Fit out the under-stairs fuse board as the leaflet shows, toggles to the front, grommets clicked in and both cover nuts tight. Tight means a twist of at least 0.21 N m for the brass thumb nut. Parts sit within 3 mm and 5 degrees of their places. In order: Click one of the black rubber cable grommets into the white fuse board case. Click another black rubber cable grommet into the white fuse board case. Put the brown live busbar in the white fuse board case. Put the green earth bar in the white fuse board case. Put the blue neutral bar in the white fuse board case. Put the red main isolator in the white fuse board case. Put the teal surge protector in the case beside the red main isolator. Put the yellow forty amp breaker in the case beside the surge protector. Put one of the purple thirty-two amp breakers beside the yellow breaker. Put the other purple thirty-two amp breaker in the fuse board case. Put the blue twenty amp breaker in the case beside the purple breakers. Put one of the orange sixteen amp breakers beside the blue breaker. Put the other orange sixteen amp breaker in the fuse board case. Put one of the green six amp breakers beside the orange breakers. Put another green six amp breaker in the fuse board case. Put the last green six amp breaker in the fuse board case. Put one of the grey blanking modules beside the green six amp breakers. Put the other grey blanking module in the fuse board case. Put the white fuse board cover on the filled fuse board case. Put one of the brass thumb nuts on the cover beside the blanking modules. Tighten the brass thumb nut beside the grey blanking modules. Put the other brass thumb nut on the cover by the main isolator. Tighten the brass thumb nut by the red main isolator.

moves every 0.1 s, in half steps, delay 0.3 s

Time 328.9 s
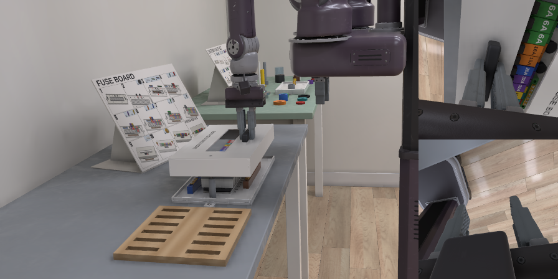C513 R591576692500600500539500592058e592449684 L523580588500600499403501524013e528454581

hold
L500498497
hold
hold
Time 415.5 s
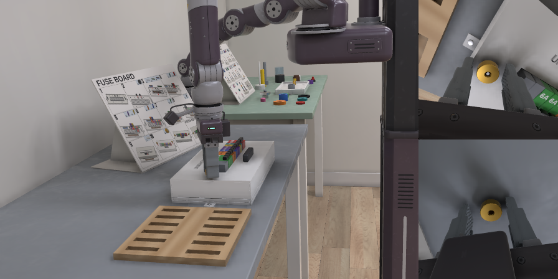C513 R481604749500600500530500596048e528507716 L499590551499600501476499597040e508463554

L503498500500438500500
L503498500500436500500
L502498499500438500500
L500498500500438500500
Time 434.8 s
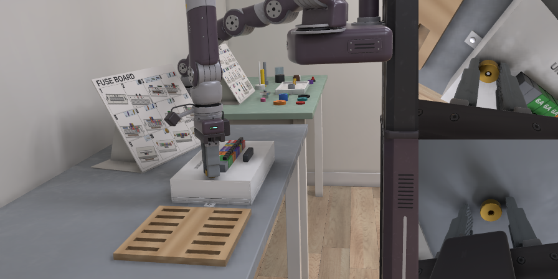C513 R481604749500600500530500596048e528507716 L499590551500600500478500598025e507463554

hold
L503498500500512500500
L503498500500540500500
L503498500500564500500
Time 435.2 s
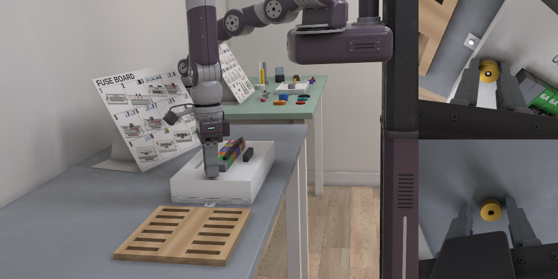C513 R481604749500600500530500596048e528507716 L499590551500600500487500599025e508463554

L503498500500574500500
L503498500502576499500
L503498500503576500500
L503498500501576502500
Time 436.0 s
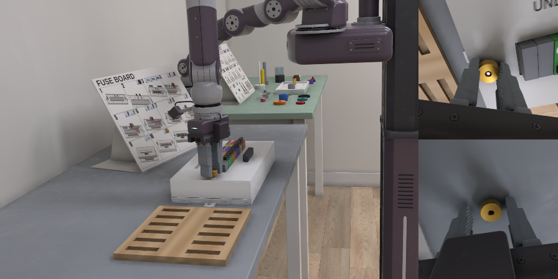C513 R481604749500600500530500596048e528507716 L499590551500600500569500573025e508463554

L503498500500576500500
L503498500502576499500
L503498500502576499500
L503498500500574500500
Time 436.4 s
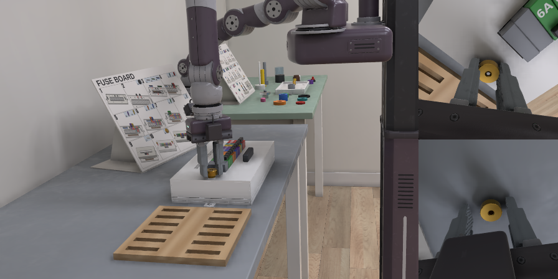C513 R481604749500600500530500596048e528507716 L499590551500600500598500518025e508463554

L503498500501562502500
L503498500501536502500
hold
hold
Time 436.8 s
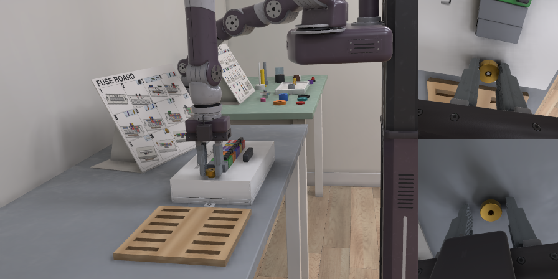C513 R481604749500600500530500596048e528507716 L499590551501600500596500471025e507463554

L503498500500500500514
hold
hold
hold
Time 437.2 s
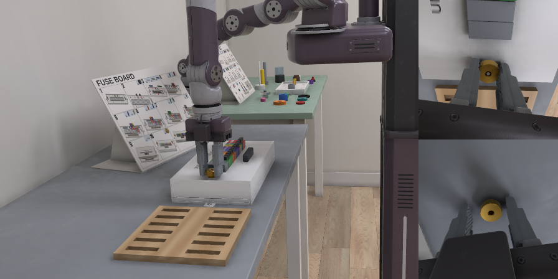C513 R481604749500600500530500596048e528507716 L499590551500600501592500461027e508463554

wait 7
L503500500500490500500
L503500500500466500500
L503498500500446500500
L500498500500438500500
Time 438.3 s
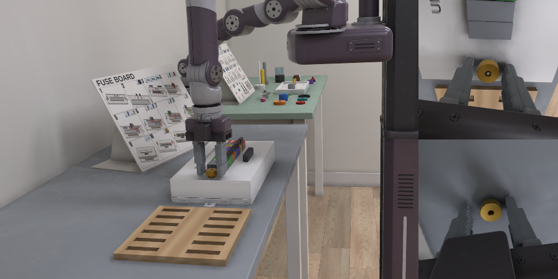C513 R481604749500600500530500596048e528507716 L499590551500600501592500461039e508463554

L500498500498436501500
L501500502498436501500
L503498500500438500500
L503498500500438500500
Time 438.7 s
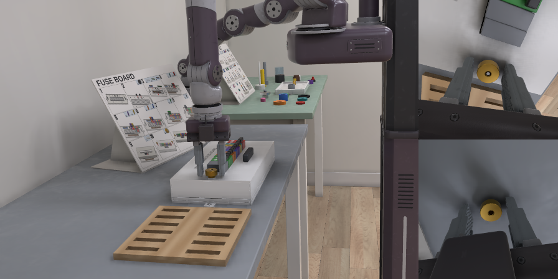C513 R481604749500600500530500596048e528507716 L499590551500600501600500499039e508463554

L502498499500438500500
L502498499498436501500
L503500500500438500500
L503498500500438500500
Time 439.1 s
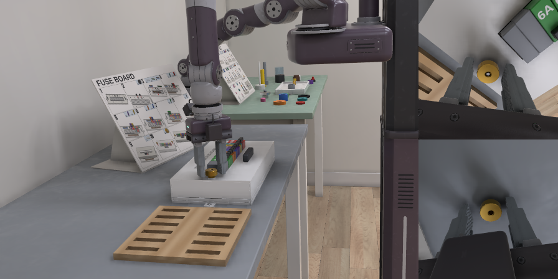C513 R481604749500600500530500596048e528507716 L499590551500600500592500539039e508463554

L503498500500438500500
L502498499498438501500
L502500499500438500500
L503500500500438500500
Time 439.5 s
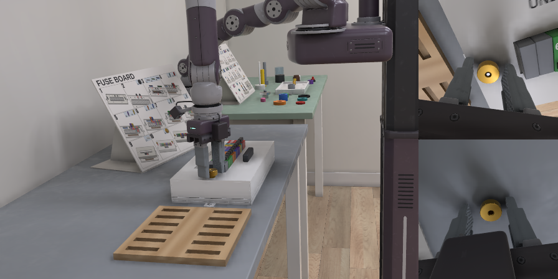C513 R481604749500600500530500596048e528507716 L499590551500600500565500576039e507463554

L503500500500436500500
L500498500498438501500
L503498500499438498500
L503498500499438498500
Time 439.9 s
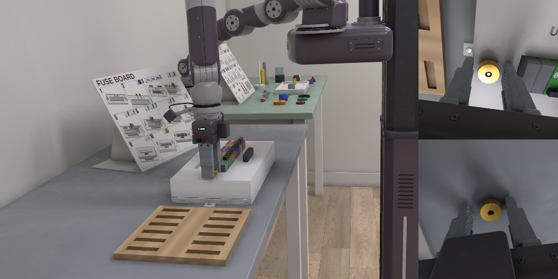C513 R481604749500600500530500596048e528507716 L499590551500600500524500597039e507463554

L503498500500436500500
L503498500500438500500
L503500500500438500500
L503500500500438500500
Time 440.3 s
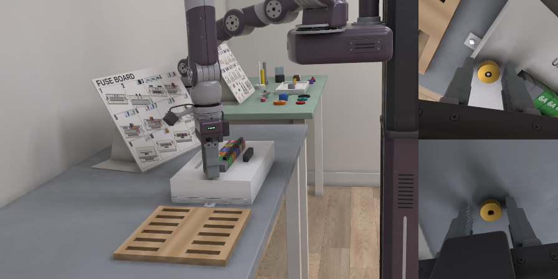C513 R481604749500600500530500596048e528507716 L499590551501600499477501597039e507463554

L503498500498438501500
L503498500500438500500
L503498500500438500500
L503500500500448500500
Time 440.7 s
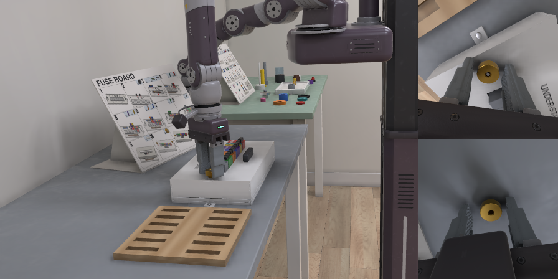C513 R481604749500600500530500596048e528507716 L499590551501600500436501577039e507463554

L503498500500470500500
L503498500
hold
hold
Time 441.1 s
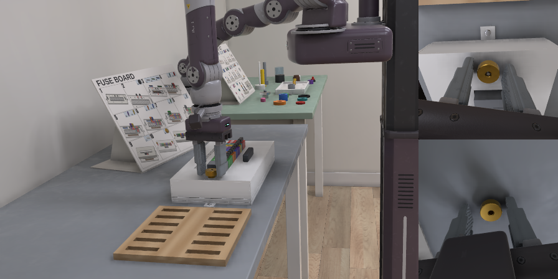C513 R481604749500600500530500596048e528507716 L499590551501600500409501542039e507463554

hold
hold
hold
L503500500500500500494
hold
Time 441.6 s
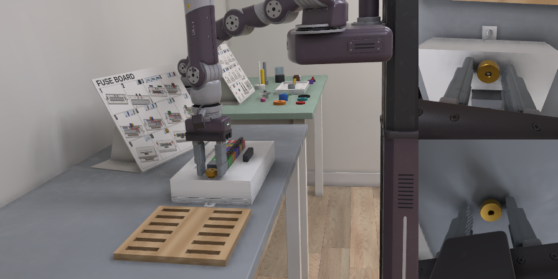C513 R481604749500600500530500596048e528507716 L499590551501600500408501539039e506463554

L503498500500500500494
hold
L503498500498500501494
hold
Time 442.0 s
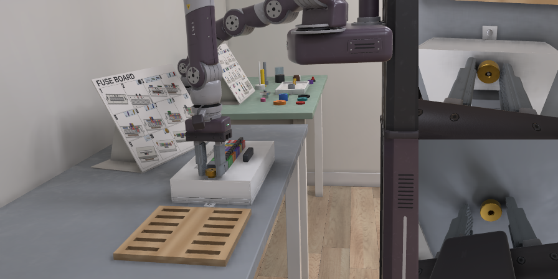C513 R481604749500600500530500596048e528507716 L499590551501600500408501539027e506463554

hold
hold
L503500500502500499494
hold
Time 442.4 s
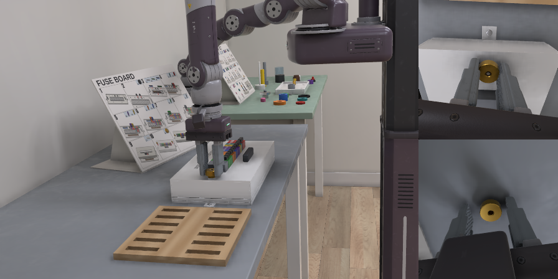C513 R481604749500600500530500596048e528507716 L499590551501600499408501539025e507463554

hold
L503498500
hold
hold
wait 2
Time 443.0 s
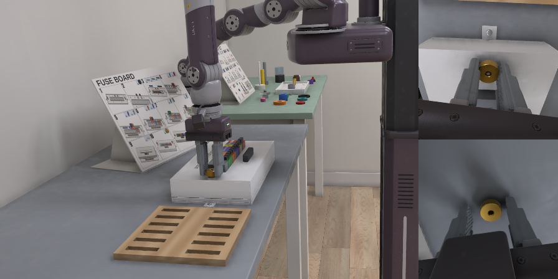C513 R481604749500600500530500596048e528507716 L499590551501600500408501539025e506463554

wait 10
L503498500498514501500
L503498500498544501500
L503498500500570500500
L503498500502580499500
L503498500500582500500
L503500500500584500504
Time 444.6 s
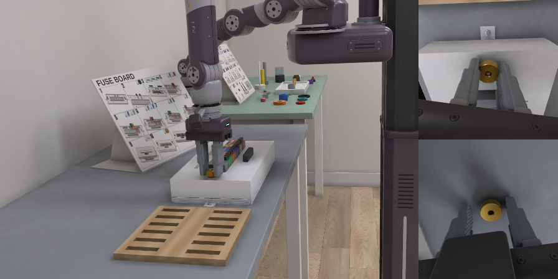C513 R481604749500600500530500596048e528507716 L499590551501600499414501551025e507463555

L503500500500576500504
L503498500501554502500
L502498499501536502500
L503498500500528500500
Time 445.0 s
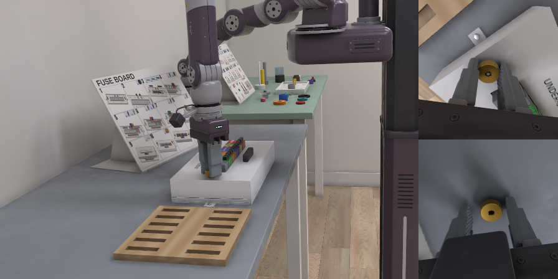C513 R481604749500600500530500596048e528507716 L499590551501600499457501590028e507463555

L503498500499526498500
L503498500500526500504
L503498500500526500500
L503498500500526500500
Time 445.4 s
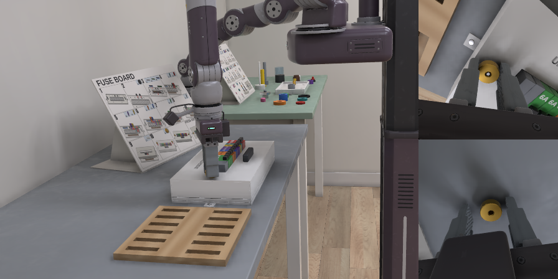C513 R481604749500600500530500596048e528507716 L499590551500600500488500599026e508463554

L503498500500528500500
L503498500500536500500
L503500500500556500500
L503500500501574502504
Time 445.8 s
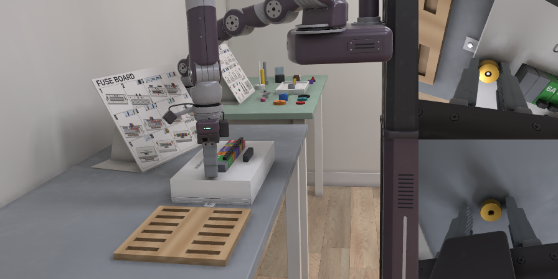C513 R481604749500600500530500596048e528507716 L499590551500600500506500600026e507463554

L501500502501582502500
L500498500500582500500
L502498499502582499500
L503498500500580500504
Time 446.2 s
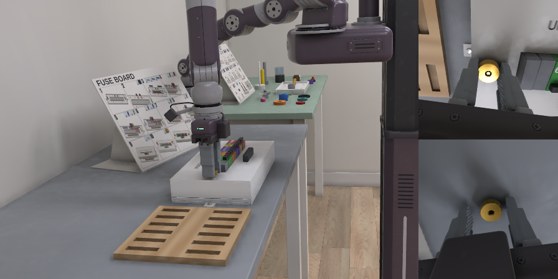C513 R481604749500600500530500596048e528507716 L499590551500600500544500590028e508463554

L503498500501582502504
L503498500501582502504
L503498500500574500500
L503498500500550500500
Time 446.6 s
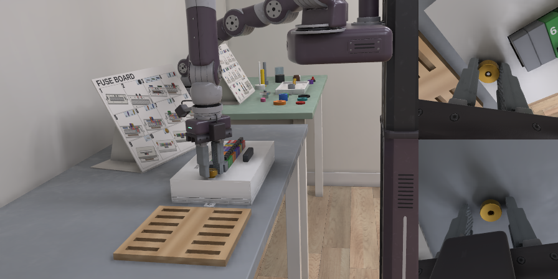C513 R481604749500600500530500596048e528507716 L499590551500600500587500549028e508463554

L503498500500534500504
L503498500500528500500
L503498500500528500500
L503498500500528500500
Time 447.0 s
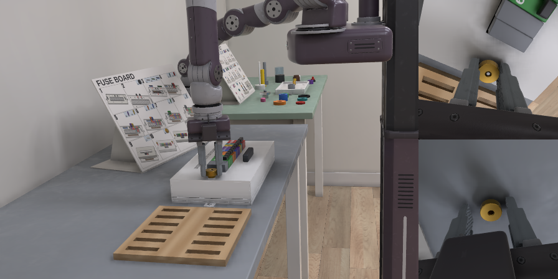C513 R481604749500600500530500596048e528507716 L499590551500600501600500501026e508463554

L503498500500528500500
L503500500500528500504
L503500500500528500500
L503500500500524500500
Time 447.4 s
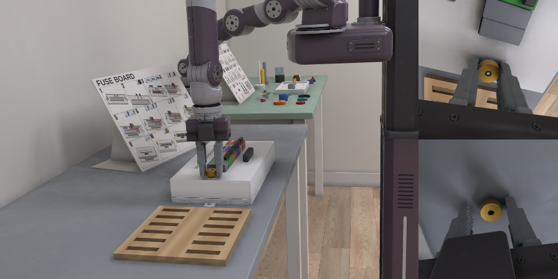C513 R481604749500600500530500596048e528507716 L499590551500600501598500481027e508463554

hold
hold
hold
hold
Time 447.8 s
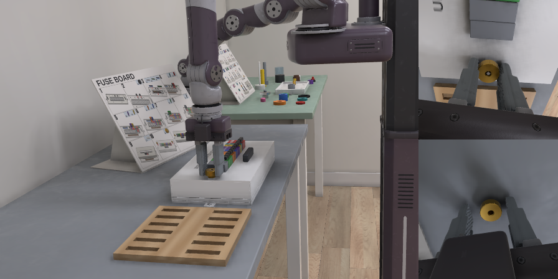C513 R481604749500600500530500596048e528507716 L499590551500600500593500463028e508463554

L503498500500500500514
L503498500500500500513
hold
hold
hold
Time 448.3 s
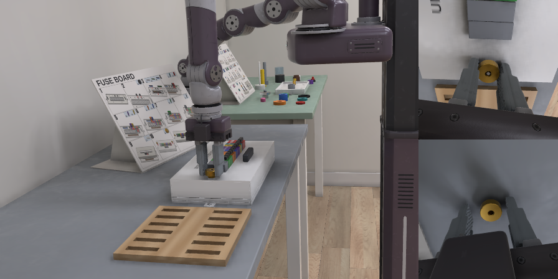C513 R481604749500600500530500596048e528507716 L499590551501600500592500461040e507463554

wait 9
L503500500500490500500
L503500500500466500500
L503498500500446500500
L503498500500438500500
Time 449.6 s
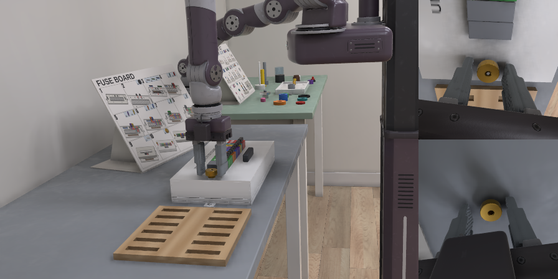C513 R481604749500600500530500596048e528507716 L499590551501600500592500461040e507463554

L503498500498436501500
L503500500498436501500
L500498500500438500500
L500498500500438500500
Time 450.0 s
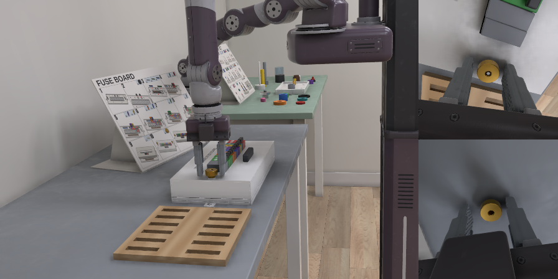C513 R481604749500600500530500596048e528507716 L499590551501600500600499494040e507463554

L500500500500438500500
L503500500500436500500
L506498500500436500500
L503498500498438501500
